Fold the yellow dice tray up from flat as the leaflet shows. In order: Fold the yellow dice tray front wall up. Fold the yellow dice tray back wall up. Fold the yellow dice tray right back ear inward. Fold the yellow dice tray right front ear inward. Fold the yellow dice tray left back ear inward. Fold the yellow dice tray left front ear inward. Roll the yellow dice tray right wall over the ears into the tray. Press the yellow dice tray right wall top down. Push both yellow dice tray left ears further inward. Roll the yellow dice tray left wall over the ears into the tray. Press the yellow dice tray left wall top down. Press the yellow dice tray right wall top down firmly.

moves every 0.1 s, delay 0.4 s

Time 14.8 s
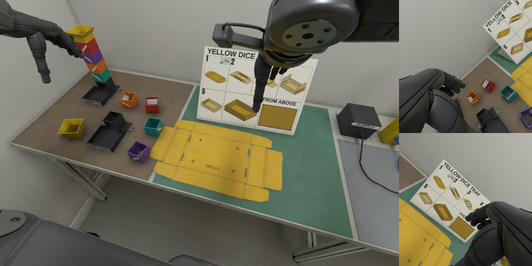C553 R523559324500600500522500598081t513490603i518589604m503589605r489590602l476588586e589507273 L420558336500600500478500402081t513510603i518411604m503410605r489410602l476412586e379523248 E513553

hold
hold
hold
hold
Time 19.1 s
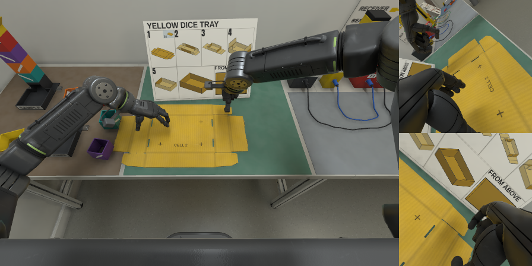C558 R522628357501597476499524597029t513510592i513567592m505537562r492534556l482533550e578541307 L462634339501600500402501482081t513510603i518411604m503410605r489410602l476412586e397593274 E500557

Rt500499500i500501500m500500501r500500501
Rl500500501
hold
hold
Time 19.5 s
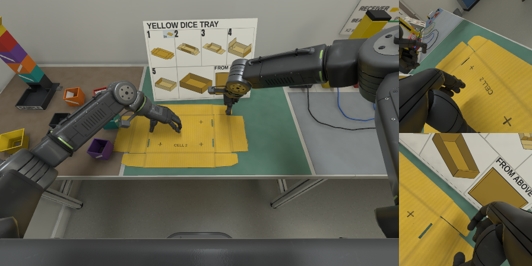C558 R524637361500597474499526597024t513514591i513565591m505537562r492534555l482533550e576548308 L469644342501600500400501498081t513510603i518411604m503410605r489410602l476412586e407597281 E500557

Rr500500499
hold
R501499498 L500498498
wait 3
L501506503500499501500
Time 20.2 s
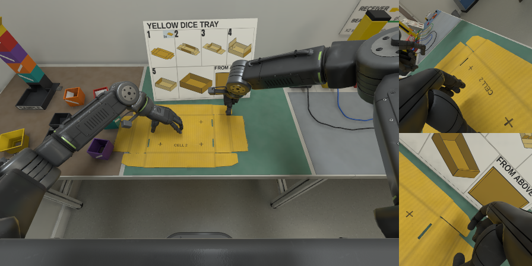C558 R524637361501597474499526597025t513513590i513565591m505537563r492534555l482533550e576549309 L470644342501600500400501500081t513510603i518411604m503410605r489410602l476412586e408597281 E500557

L500514507
L500520508
L500522505
R500499498 L500520502
L501516500
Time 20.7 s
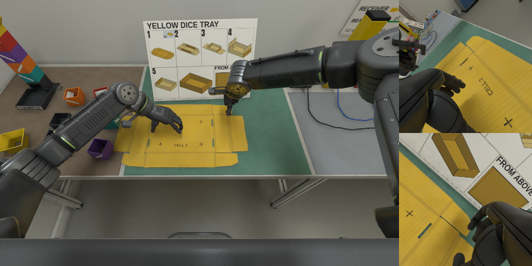C558 R524637361501597474499526597025t513513590i513565591m505537563r492534555l482533550e576549309 L470645342500600500400500499081t513510603i518411604m503410605r489410602l476412586e408597281 E500557

L501512499
L501509499
hold
hold
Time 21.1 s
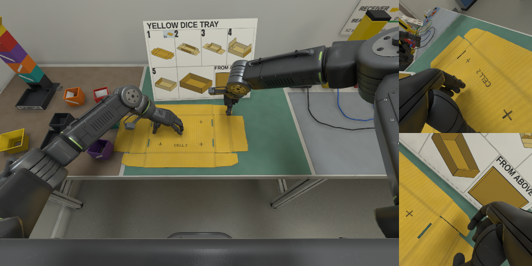C558 R524637361500597474499526597025t513513590i513565591m505537563r492534555l482533550e576549308 L470651344500600500400500499081t513510603i518411604m503410605r489410602l476412586e412599282 E500557

hold
hold
L504503496
L508503493
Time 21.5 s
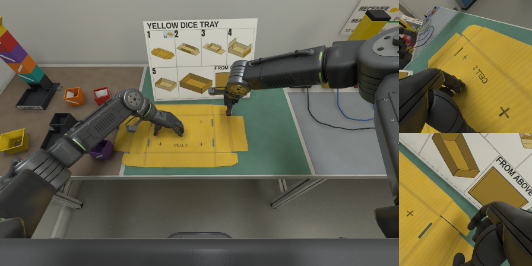C557 R524637361501597474499526597025t513513590i513565591m505537563r492534555l482533550e576549309 L470654344500600501400500499081t513510603i518411604m504411605r489410602l476412586e413600282 E500557

L514503488
L519503483m500498501
L522503480m501497501
L524504478e502504497
L524504478m502496501
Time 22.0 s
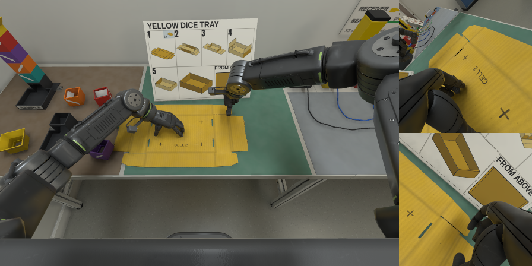C557 R524637361501597474499526597025t513513590i513565591m505537563r492534555l482533550e576549309 L471654344501600501400501498081t513510603i518411604m503412605r489410602l476412586e413600282 E500557

L523504478m503496501
L523503478
L523503477
L520503480m503498500
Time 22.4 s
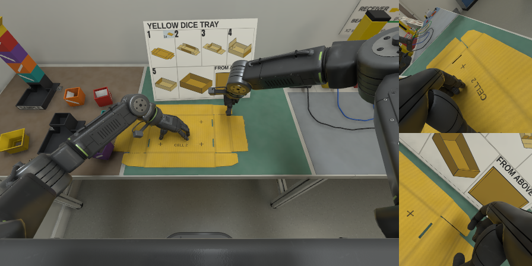C557 R524637361501597474499526597025t513513590i513565591m505537563r492534555l482533550e576549309 L476654340501600501400501498081t513510603i518411604m502412605r489410602l476412586e413602280 E500557

L516503483m503499500
L511503488
Lm503500501
L503502496m503501501
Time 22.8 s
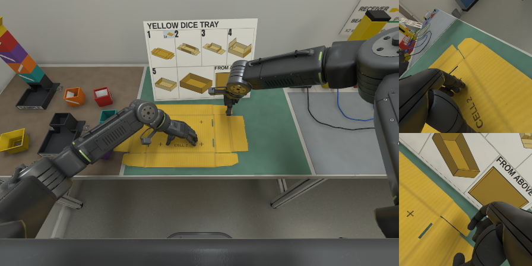C557 R524637361501597474499526597025t513513590i513565591m505537563r492534555l482533550e576549309 L484654333501600501400501498081t513510603i518411604m502409605r489410602l476412586e413603279 E500557

Lm502502501
hold
Lm501503501
R500500498 L500502498
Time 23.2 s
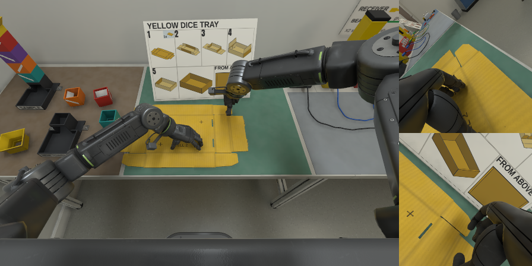C557 R524637361501597474499526597025t513513590i513565591m505537563r492534555l482533550e576549309 L488654330501600501400501498081t513510603i518411604m504408605r489410602l476412586e414604278 E500557

R498501492501500500500e504505499 L499499499m501504501
R495503483504500500500e509508498 L497496501
R491506471507500500500 L494492504
R488508461510500500500 L490490507m500504500
R486509456511500500500 L487491510m499500500
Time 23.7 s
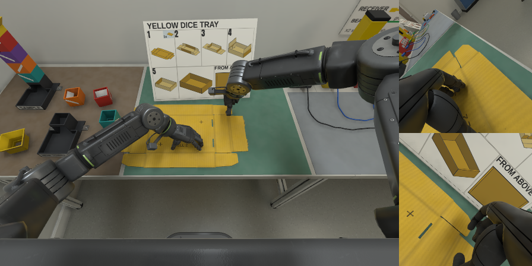C557 R524637361500597474499526597025t513513590i513565591m505537563r492534555l482533550e576549309 L488654330501600501400501498081t513510603i518411604m504408605r489410602l476412586e414604278 E500557

R485510453512500501500 L485494512m499499499
R485510453512500501500 L484497514
R486511453513500501500 L483499515
R485511452513500501500e494522500 L483500515m499499500
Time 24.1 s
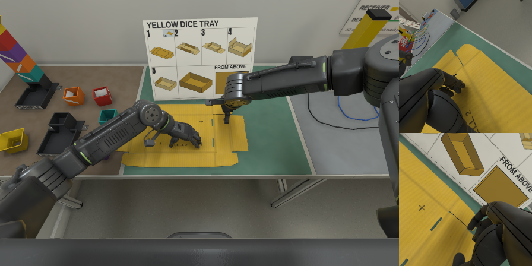C558 R521639352501598482500518598025t513513590i513565591m505537563r492534555l482533550e579550307 L486651331500600500400500499081t513510603i518411604m505412606r489410602l476412586e413603279 E500557

R484511451513500501500 L482500514
R483512451512500500500 L482500514
R481513452512500500500e470520507 L481500514
R479518457510500500500e446504514 L482501514
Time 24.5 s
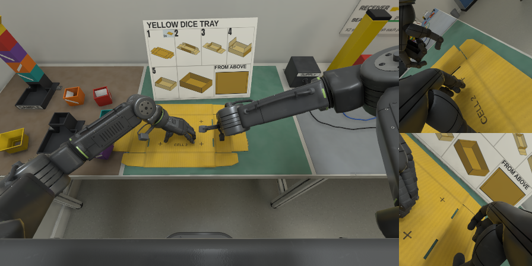C558 R517642338501600495500505600025t513513590i513565591m505537563r492534555l482533550e581555307 L481651336500600500400500499081t513511603i518411604m504411605r489410602l476412586e412601280 E500557

R478522465507500501500e427490517 L483501514
R480523475504500500500e432491512 L485503512
R485520485e449497506 L489505509
R491516491 L494506506
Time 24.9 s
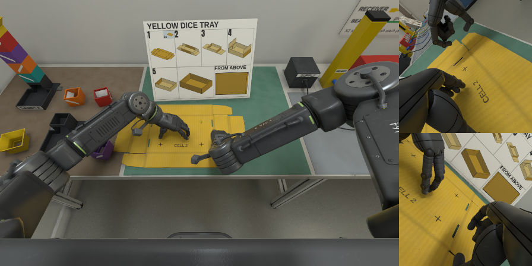C557 R512646326500600507500493600025t513513590i513565591m505537563r492534555l482533550e577564307 L476652340500600500400500499081t513511603i518411604m503410605r489410602l476412586e412600281 E500557

R496513495 L499506502
R499510498 L501505500
R500508499e503510498 L501504499
R500505499
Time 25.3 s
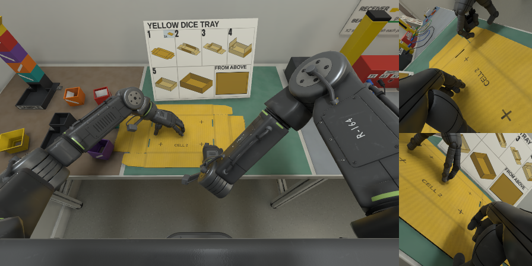C558 R506653316500599514500486599025t513513590i513565591m505537563r492534555l482533550e557562311 L471653344500600500400500499081t513511603i518411604m503410605r489410602l476412586e413599283 E500557

hold
L501503499
hold
hold
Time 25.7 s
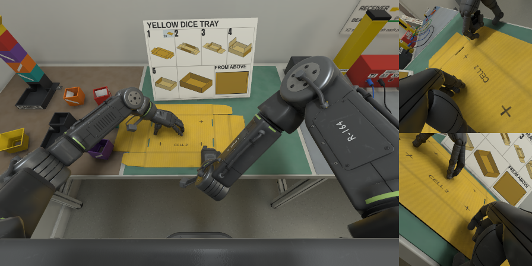C557 R505656316500599513500487599025t513513590i513565591m505537563r492534555l482533550e553564311 L470653345500600501400500499081t513511603i518411604m503410605r489410602l476412586e413599283 E500557

hold
R501500500
Lm500500501
R501501500
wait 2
R501500501 Lm500500501
R502500503e507503499
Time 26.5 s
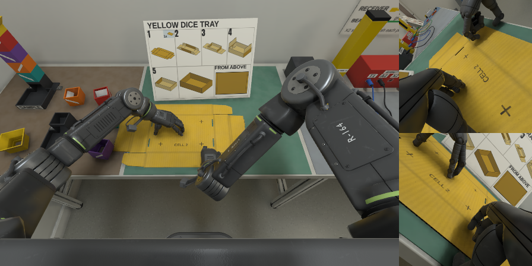C557 R505657316500599514500486599025t513513590i513565591m505537563r492534555l482533550e554566311 L470654345501600501400501499081t513511603i518411604m504410605r489410602l476412586e413600283 E500557

R502500505e510505498
R501500506e512507498
R501500506
R500500505e511507498 Lm499501501
R500499503
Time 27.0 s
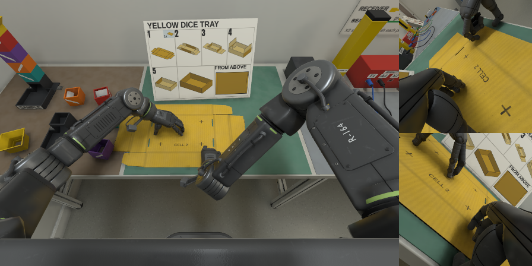C557 R505657317500599513500487599025t513513590i513565591m505537563r492534555l482533550e555566311 L470654345501600501400501499081t513511603i518411604m504410605r489410602l476412586e413600283 E500557

R500497502e509505498
R500496502
R500495501
R500493501499500500500
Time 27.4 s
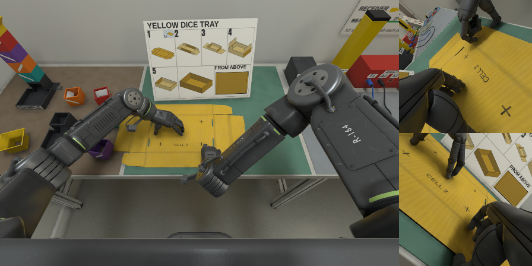C557 R505657319500599513500487599025t513513590i513565591m505537563r492534555l482533550e558568311 L470654345501600501400501499081t513511603i518411604m504410605r489410602l476412586e413600283 E500557

R501492501e509498499
R501491501498500500500
R501491501497500501500e514500498 Lm500501501
hold
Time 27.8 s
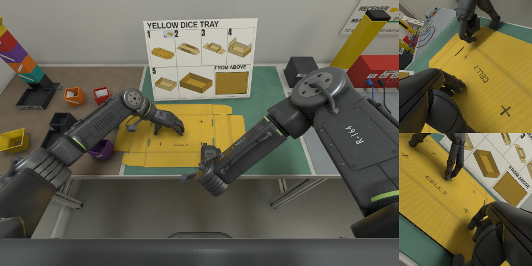C557 R505656319500599513500487599026t513513591i513565591m505537563r492534555l482533550e560569310 L470654345501600501400501499081t513511603i518411604m503410605r489410602l476412586e413600283 E500557

R501496500
hold
hold
hold
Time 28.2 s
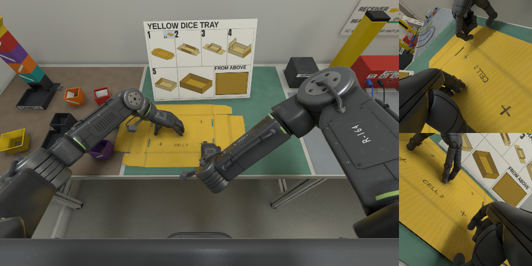C557 R505654319500599511500489599025t513513590i513565591m505537563r492534555l482533550e563568310 L470654345501600501400501499081t513511603i518411604m503410605r489410602l476412586e413600283 E500557

R501503495498500500500
R500506491496500500500
R500510490495500500500
R500512492495500500500
R501512496
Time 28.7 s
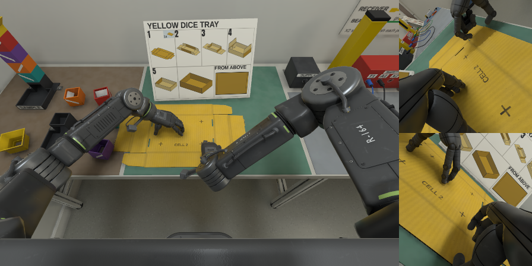C557 R505653319500599510500490599025t513513590i513565591m505537563r492534555l482533550e565568310 L470654345501600501400501499081t513511603i518411604m503410605r489410602l476412586e413600283 E500557

R501509499
R501506501 Lm501502500
R501503503
R501502505
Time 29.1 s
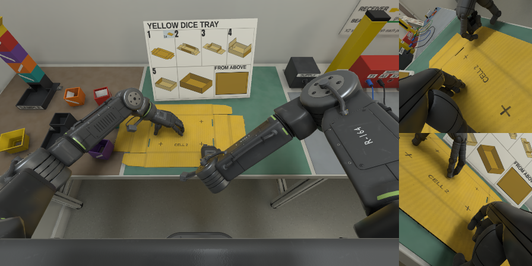C557 R505656317500600505500495600025t513513590i513565591m505537563r492534555l482533550e565570309 L470654345501600501400501499081t513511603i518411604m503410605r489410602l476412586e413600283 E500557

R501501506i499501501
R501501507i499503502
R501501506
hold
